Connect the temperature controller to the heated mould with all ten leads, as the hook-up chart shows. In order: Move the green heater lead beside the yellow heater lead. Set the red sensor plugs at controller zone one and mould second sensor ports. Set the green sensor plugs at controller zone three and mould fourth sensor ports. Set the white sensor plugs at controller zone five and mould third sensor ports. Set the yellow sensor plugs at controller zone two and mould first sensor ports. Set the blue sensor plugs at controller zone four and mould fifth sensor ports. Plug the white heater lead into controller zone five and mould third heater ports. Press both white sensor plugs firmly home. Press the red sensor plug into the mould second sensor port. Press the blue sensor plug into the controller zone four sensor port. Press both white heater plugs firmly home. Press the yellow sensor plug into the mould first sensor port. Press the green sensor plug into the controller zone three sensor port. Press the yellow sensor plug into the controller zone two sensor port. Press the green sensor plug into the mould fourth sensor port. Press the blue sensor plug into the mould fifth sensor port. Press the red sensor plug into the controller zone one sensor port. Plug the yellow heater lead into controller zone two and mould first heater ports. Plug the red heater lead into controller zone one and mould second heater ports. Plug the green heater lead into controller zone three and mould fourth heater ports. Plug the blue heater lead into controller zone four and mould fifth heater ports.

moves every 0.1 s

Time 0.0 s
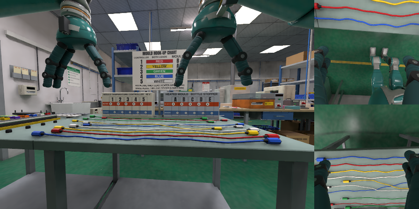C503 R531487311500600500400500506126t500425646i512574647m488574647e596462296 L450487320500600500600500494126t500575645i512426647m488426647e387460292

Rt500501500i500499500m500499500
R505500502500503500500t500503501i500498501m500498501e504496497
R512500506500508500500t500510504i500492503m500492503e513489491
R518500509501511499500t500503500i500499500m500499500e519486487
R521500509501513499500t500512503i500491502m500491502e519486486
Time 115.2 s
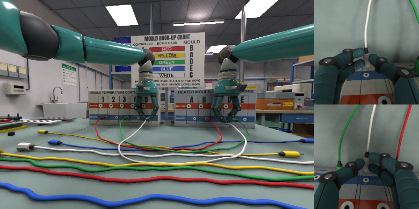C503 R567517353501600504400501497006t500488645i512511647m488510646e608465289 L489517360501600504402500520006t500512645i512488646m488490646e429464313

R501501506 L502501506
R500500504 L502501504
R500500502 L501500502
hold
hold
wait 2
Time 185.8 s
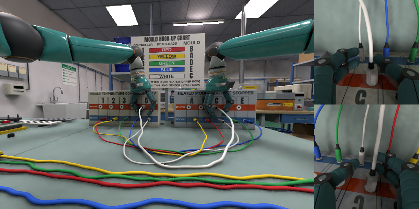C503 R563513358513599510401514496025t500479646i512520647m488520647e601464294 L486512364515598510403513521025t500521646i512479646m488479646e421466311

R509512499501501493500t500502500i500497500m500498500 L509512497501498491500t500498500i500503500m500503500
R507511499501501495500t500505498i500497499m500496499 L507511498501498493500t500494498i500504499m500504499
R505510499501501497500t500509497i500494498m500493498 L504510499500499496500t500488496i500509497m500509497
R502509500t500499500i500501500m500501500 L502509500t500498500i500502500m500502500
R501508500t500497502i500501501m500502501 L500508500t500495499i500505499m500505499
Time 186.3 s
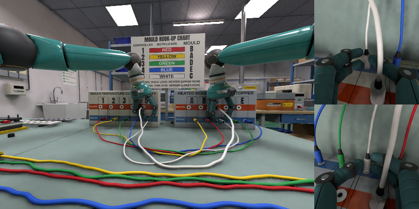C503 R566519357522597512402522498015t500484644i512516645m488516646e602467293 L490519364525596511404523518010t500513643i512486645m488486645e418471310

R500505500 L500505500t500508503i500496502m500496502
Rt500498501
Lt500507502
Lt500502501
hold
R500499500 L500499501
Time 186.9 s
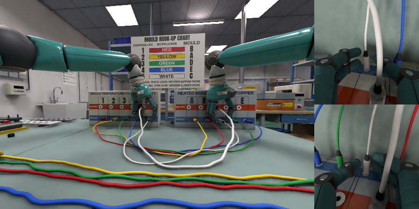C503 R566520357521597512402522498020t500481645i512518646m488518647e602467293 L490519364525596511404522518019t500519646i512483646m488483646e418471310

R499498500499500499500t500504500i500496500m500496500 L501499502t500496500i500504500m500504500
Rt500505500i500495500m500495500 Lt500494500
Rt500505500i500495500m500495500 Li500505500m500505500
Rt500505500i500495500m500495500 Lt500494500i500505500m500505500
Rt500503500i500495500m500495500 Lt500499500i500505500m500505500
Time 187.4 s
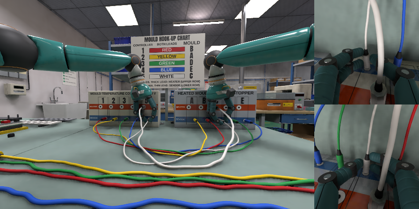C503 R566519357522597511403523498009t500486646i512512647m488512647e601467294 L490519364525596511404522518008t500513646i512488647m488488647e419471310

Rt500499500i500495500m500495500 Li500501500m500505500
Rt500505498i500497499m500497499 Lt500493497i500504498m500503498
Rt500515493i500490495m500490495 Lt500483492i500510495m500509495
Rt500525488i500485492m500484492 Lt500475487i500517492m500516492
Rt500526486i500482491m500482491 L500500500500500499500t500474486i500518491m500518491
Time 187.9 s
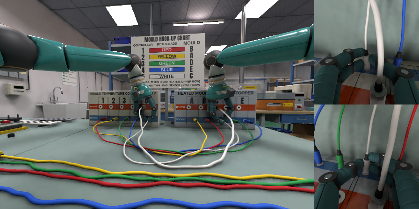C503 R566519357522597511403523498005t500488645i512510646m488510646e601467294 L490519364525596511404523518005t500511645i512489646m488489646e419471310

Ri500482491m500482491
Rm500481491 Lt500476487
hold
hold
R500500501 L501500501
R500500502 L501500502
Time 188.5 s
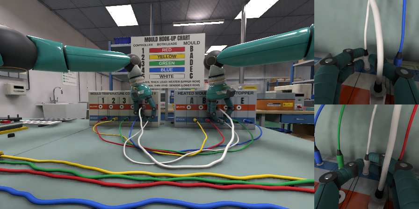C503 R566519357522597511403523498005t500488645i512510646m488510646e601467294 L490519364525596511404523518004t500511645i512489646m488490646e418472310

R500500503 L501500503
R499501504 L501499504
R499500505 L501499505
R499500506 L501500506501500500500
R500500506 L501500506
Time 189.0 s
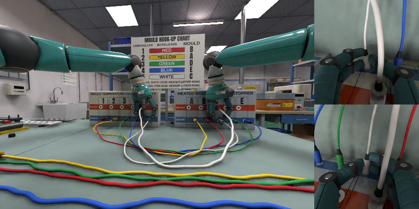C503 R566519358522597510403523498005t500488645i512510646m488510646e600467295 L490519365525596511404523519004t500511645i512489646m488490646e419472311

R500501506 L501500507
hold
hold
hold
R500500505
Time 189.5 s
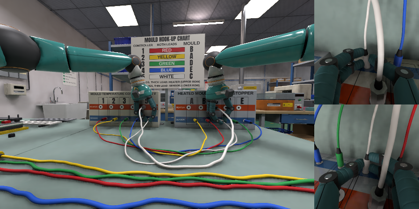C503 R566519359522597510403523498005t500488645i512510646m488510646e600467295 L490519365525596511404523519004t500511645i512489646m488490646e419472311

hold
hold
L501500505
R500501505 L501500506
R500501506 L501500506
R500500506 L501500506
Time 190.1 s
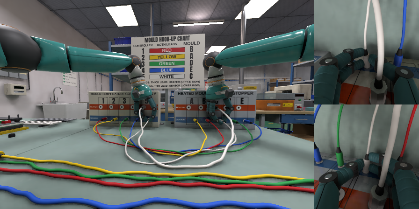C503 R566519359522597510403523498005t500488645i512510646m488510646e600467295 L490519366525596511404523519004t500511645i512489646m488490646e420472311

hold
hold
R500500506 L501500507
hold
R500500507 L502500508
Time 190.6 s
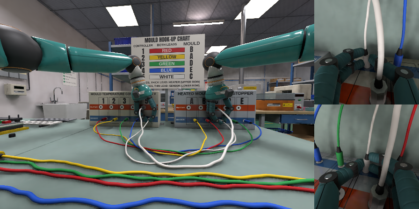C503 R566519359522597510403523498005t500488645i512510646m488510646e599467295 L490519366525596510404523519004t500511645i512489646m488490646e420472311

hold
hold
R500501504t500522488i500483492m500483492 L501500505t500478488i500517493m500516493
R499501500t500516493i500488495m500488495 L500500503t500484492i500512495m500511495
Rt500512494i500491496m500491496 L500500502t500488495i500509497m500508497
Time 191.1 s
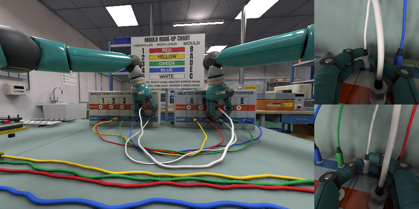C503 R566519359522597511403523498005t500488645i512510646m488510646e600467295 L490519366525596511404523519005t500511645i512489646m488489646e420472311

Rt500510496i500493497m500493497 Lt500491496i500507498m500506498
Rt500508497i500495498m500495498 Lt500493497i500505498m500505498
R500501501t500507497i500496498m500496498 Lt500494498i500504499m500504499
Rt500505498i500497499m500497499 Lt500495498i500503499m500503499
Rm500497499 Lt500496498m500502499
R499501500t500504499i500497499 L501500502i500502499
Ri500498499m500498499 L501500501
R500501499 L501501500t500496499m500502500
Lm500501500
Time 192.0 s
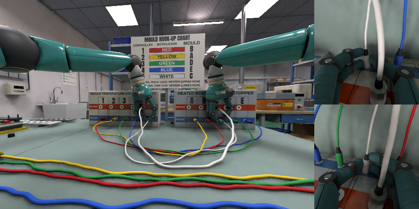C503 R566519358522597511403523498008t500486646i512511646m488511646e600467294 L490519365525596511404523519007t500513645i512488646m488489646e419472310

hold
Rt500504499 Lt500496499i500501500
hold
Rt500503499i500499500m500499500 Lt500497499
Rt500501500 Lt500499500i500501500m500501500
Rt500499500i500501500m500501500 Lt500501500i500499500m500499500
Rt500498500i500502500m500502500 Lt500502500i500498500m500498500
Rt500497500i500504500m500504500 Lt500504500i500496500m500496500
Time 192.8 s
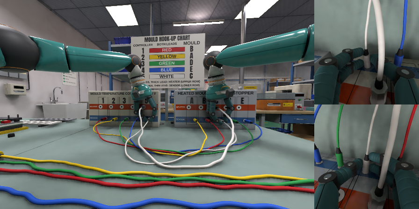C503 R566519358522597511403523498010t500485646i512512647m488512647e600467294 L490519365525596511404523519010t500514646i512487647m488488647e419472310

Rt500496500i500505500m500505500 Lt500504500i500495500m500495500
Rt500496499 Lt500504500i500497500
Rt500498499m500503500
hold
Lt500500499
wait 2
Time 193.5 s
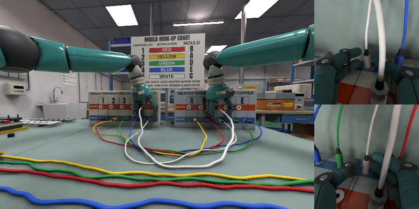C503 R566519358522597511403523498019t500481645i512517647m488517647e600467294 L490519365525596511404523519019t500519645i512483647m488483647e419472310

hold
R500496499i500501500m500501500 L500496499i500499500m500499500
R500492498500500501500t500499500i500502500m500502500 L500491497t500501500i500498500m500498500
R499489498 L499488497500500501500
R498489498500500502500t500497500i500503500m500503500 L497489498500500503500t500503500i500497500m500497500
R495489499501500506500 L494490499500500506500
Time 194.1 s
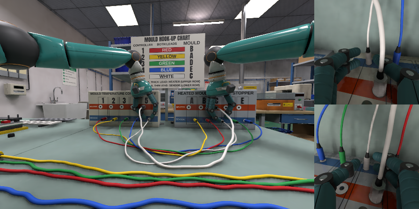C503 R566515357520597511402521498022t500480645i512519647m488519647e601466294 L490515364524597511404521519022t500520645i512481647m488481647e419469310

R492490500501500509500 L491491499501500509500
R489493501501500513500 L489493499501500513500
R487496502501500517500e510502494 L487496499501500517500e513484502
R486499501502500518500 L486499501501500518500
R486502500502500518500i500499500m500499500 L486502501501500518500i500501500
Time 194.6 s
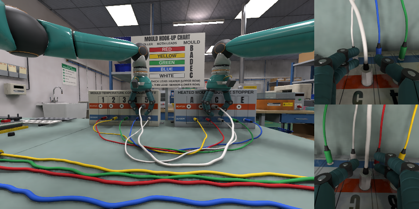C503 R559511358495599513400496498026t500478645i512521647m488521647e606466291 L483511364499599513402496519025t500522645i512479647m488479647e425462312

R487505500502500515500t500504499i500497499m500496499 L487505501502500515500t500496499i500504499m500503499
R490510500501500511500t500503500i500497500m500497500 L490509501501500511500t500497500i500503500m500503500
R494511500500500507500t500506499i500495499m500495499 L493511501500500506500t500494499i500505499m500505499
R498511500500500504500t500501500i500499500m500499500 L497511501500500503500t500499500i500501500m500501500
R500510500t500503499i500497499m500497499 L499510501t500497499i500503499m500502499
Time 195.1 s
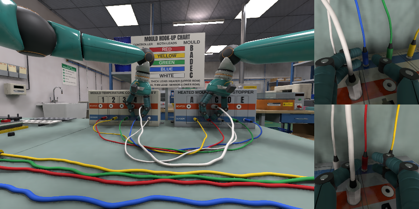C503 R554516358477596515403478498017t500483645i512517646m488517646e609471288 L478516365482597515404479519017t500517645i512484646m488483646e428462312

R500509500t500499501i500501501m500501501 L501508501500500501500t500501501i500499501m500499501
L500505500
L500502500t500502501
Li500499500
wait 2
R501501500 L500501499
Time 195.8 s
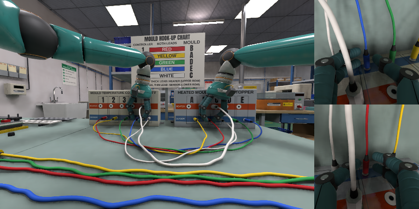C503 R554518358477596515403477498019t500482646i512518647m488518647e609472288 L478518365481597515404478519019t500519645i512482647m488482647e429463312

Rt500505500i500495500m500495500 L500502499501500500500t500496500i500505500m500505500
R501501500t500506500i500494500m500494500 Lt500495500i500506500m500506500
Rt500506500i500494500m500494500 Lt500495500m500506500
Rt500506499i500494499m500493499 Lt500495500i500506500m500506500
Rt500501499i500494499m500496499 Lt500495500i500506500m500506500
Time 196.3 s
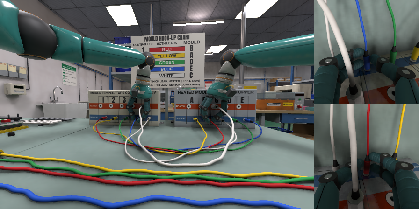C503 R554518358477596515403477498008t500487646i512512647m488512647e610472288 L478519365481597515404478519009t500514646i512488647m488488647e428463312

Rt500505498i500496498m500495498 Lt500501500i500503500m500502500
Rt500515493i500489495m500488495 Lt500491495i500507496m500508496
Rt500524488i500484492m500482492 L500500500t500481490i500514493m500515493
Rt500525486i500481491m500480490 Lt500474486i500518490m500519490
Li500519491m500520490
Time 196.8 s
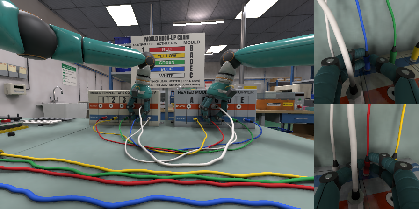C503 R554519358477596515403477498005t500489645i512510646m488511647e610472288 L478518365481597515404478519005t500512645i512490646m488490647e428463312

hold
hold
R500500502 L500500501
R500500503 L501499503
R500500505 L501500504
R500500506 L500500505
